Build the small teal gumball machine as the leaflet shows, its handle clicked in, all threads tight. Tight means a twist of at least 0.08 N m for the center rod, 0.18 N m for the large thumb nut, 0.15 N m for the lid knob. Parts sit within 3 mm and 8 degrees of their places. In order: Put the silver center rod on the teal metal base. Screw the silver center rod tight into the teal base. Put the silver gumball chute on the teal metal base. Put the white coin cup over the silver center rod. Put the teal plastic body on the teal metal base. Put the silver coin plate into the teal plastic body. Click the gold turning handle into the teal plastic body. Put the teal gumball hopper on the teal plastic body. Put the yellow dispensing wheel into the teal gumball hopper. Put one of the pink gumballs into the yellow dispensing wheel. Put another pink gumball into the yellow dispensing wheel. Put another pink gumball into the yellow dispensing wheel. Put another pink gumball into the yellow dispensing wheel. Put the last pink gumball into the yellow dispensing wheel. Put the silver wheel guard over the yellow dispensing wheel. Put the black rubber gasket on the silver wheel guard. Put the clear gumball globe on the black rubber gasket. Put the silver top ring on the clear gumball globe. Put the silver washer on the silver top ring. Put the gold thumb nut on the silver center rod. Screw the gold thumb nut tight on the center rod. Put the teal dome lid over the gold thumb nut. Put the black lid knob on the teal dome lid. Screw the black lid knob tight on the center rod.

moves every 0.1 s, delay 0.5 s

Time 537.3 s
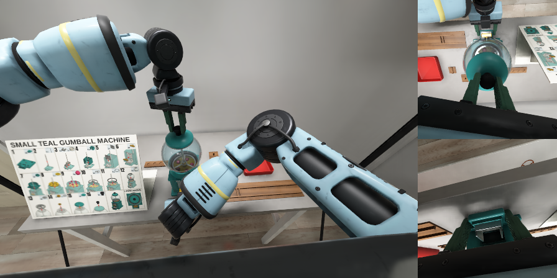C542 R478642315496582557400500493064e538553310 L477569336500600500406500535026e412521296

L500500500500523500500
L500500500500512500500
hold
hold
L500499501500508500500
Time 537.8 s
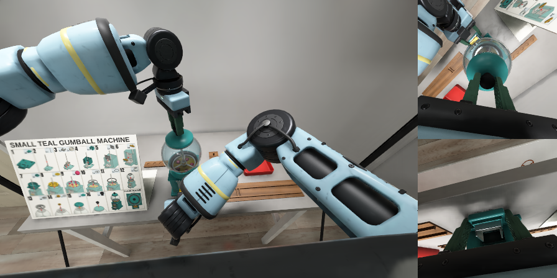C542 R478642315496582557400500493064e538553310 L477569336500600500450500586026e411524297

L500499501500517500500e501499500
L501499500500527500500
L501499500500534500500
L501499500500537500500
L501499500500538500500e500503500
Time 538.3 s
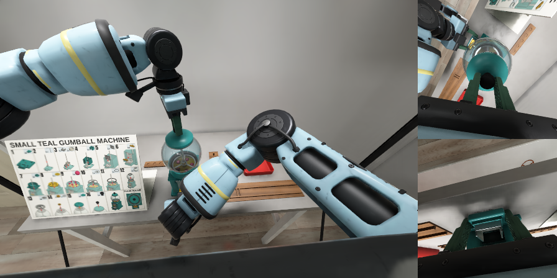C542 R478642314496582557400500493064e538553310 L477569336500600500463500593026e411525297

L500500500500539499500
L500500500500539499500
L499500500500539500500e500503501
L500500500500539501500
L501500500500539500500
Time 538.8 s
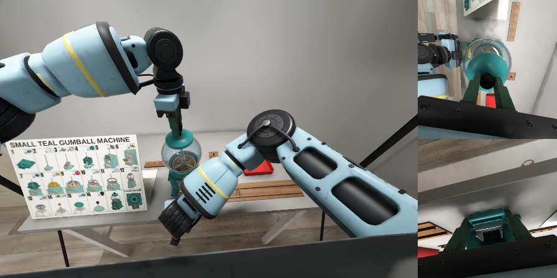C542 R478642315496582557400500493064e538553310 L477569336499600500524500597027e412527298

L500500500500539500500
L499500500500539500500e500502501
L500500500500540500500
L500500500500540500500
L500500499500539500500
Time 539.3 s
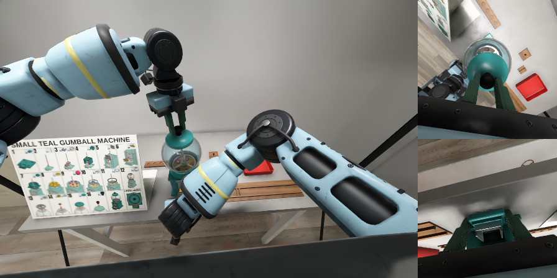C542 R478642315496582557400500493064e538553310 L477569336500600500582500557027e412529298

L500500500500539500500e500502500
L500500500500538500500
L500500500500531500500
L500500500500523500500
L500500500500513500500
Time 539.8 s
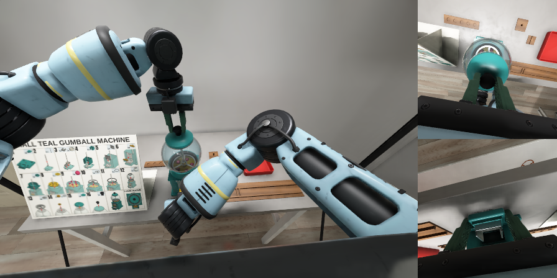C542 R478642315496582557400500493064e538553310 L477569336500600500599500488027e412531299

hold
hold
L499500500500507500500
L499500500500514500500
L499500500500517500500
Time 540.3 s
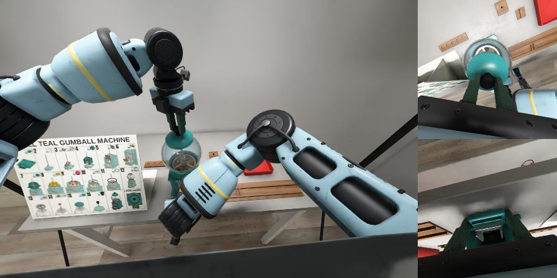C542 R478642315496582557400500493064e538553310 L477569337500600500582500442027e412533299

L499500500500516500500e499498500
L499500500500510500500
hold
hold
R500500500500500500520 L500500500500501500519
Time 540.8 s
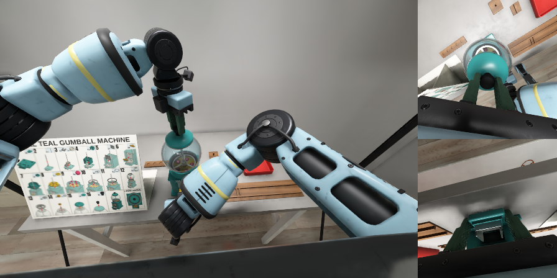C542 R478642315496582557400500493064e538553310 L477569337500600500571500430027e412533299

hold
R500500500
L500500500
hold
R500499499 L500498500500499500500
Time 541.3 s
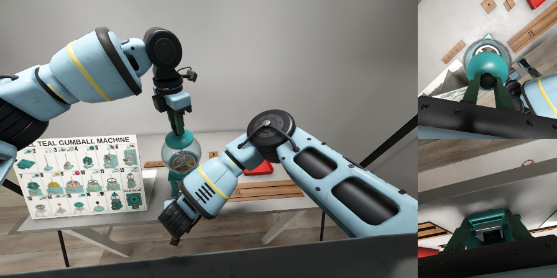C542 R478642314496582557400500493069e538553310 L477569336500600500565500424031e412532299

R500496497 L500496500500498500500
R500493495 L500492499500496500505
R501491494 L500489499500495500504
R501488492 L499486499500493500500
R501487491 L497486499500492500503e500486496
R502486491500499500500 L494486498500490500500
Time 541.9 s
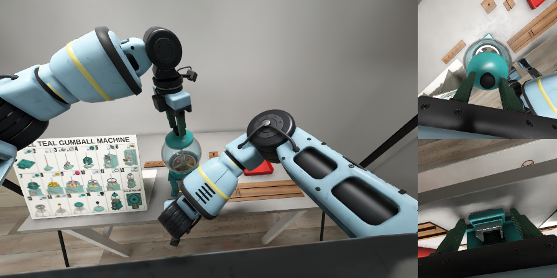C542 R478641314496582557400500493084e538552310 L477568336500600500566500425045e412532299

R504484490499498500500 L489487496500488500506
R508485489498496500500 L485491494500487500500e486489492
R510482489498494500500 L482490492500486500500e482483488
R513481488498493499500 L479491490500485500500
R515482488498492499500 L478492490500485500504
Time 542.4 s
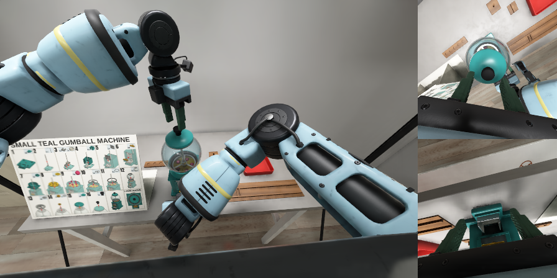C542 R479635310495582557400500492084e538548310 L475561336500600500576500435052e412527298

R517483491498491499500 L477494490500485500500
R519486494497490499500 L476496490499486500500e480496487
R521488498497489499500 L476497490499486500500
R523490502497488498500 L476498489500486500500
R525492504496487498500 L475500489500487501500
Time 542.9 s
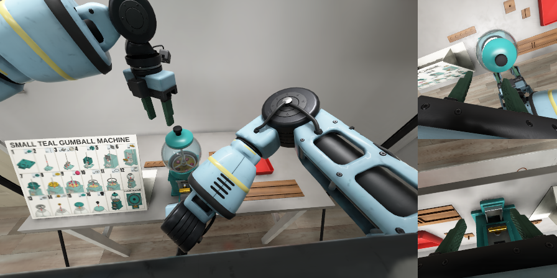C542 R485625303489584553402500481084e545539312 L465556331500600501591500458059e402521292

R525493504496487498500 L475499489500487501500
R526493505497487498500 L475499489500487500500
R525492505497487498500 L475500489500487500500
R522493504497488499500 L478500491499489500500
R519495503497490499500 L482500492499491500500e487499487
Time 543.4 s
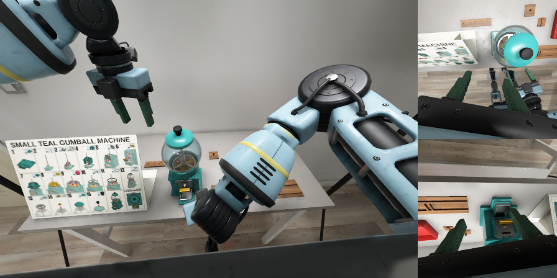C542 R497618302481587545408501460084e563530313 L452555326500600500599500483059e390521284

R514497502498493499500 L487500494500493500500
R509497502499496499500 L492500496500496500500
R504498501499498499500 L496499498500498500500
R501500500
R500500501500500500500
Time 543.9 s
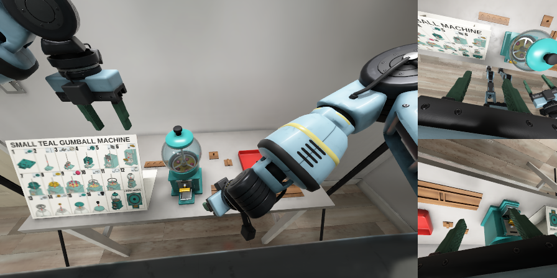C542 R510614304473590534421500439084e584522308 L439554319500600500600500507059e380522276

hold
R500500500
hold
hold
hold
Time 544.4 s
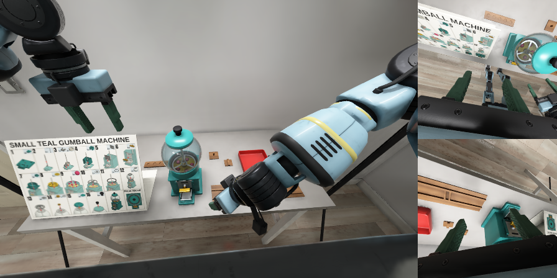C542 R512614305473591532423500436084e587520306 L437554319500600500600500509059e379522274

hold
hold
hold
hold
hold
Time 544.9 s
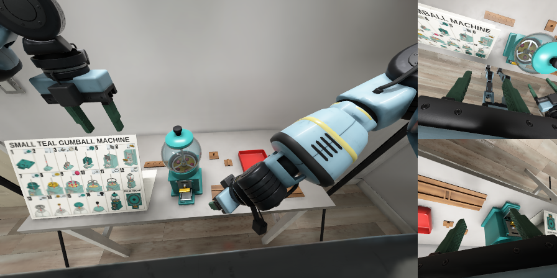C542 R512614304473591533423500436084e587520306 L437554319500600500600500509059e379522274

hold
hold
hold
hold
hold
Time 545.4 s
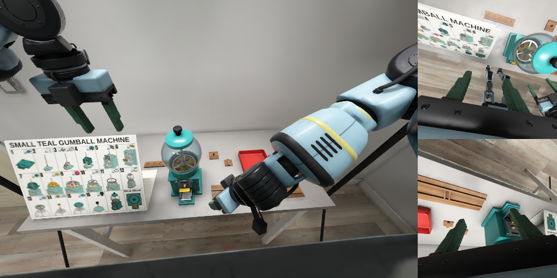C542 R512614304473591533423500436084e587520306 L437554319500600500600500509059e379522274

done
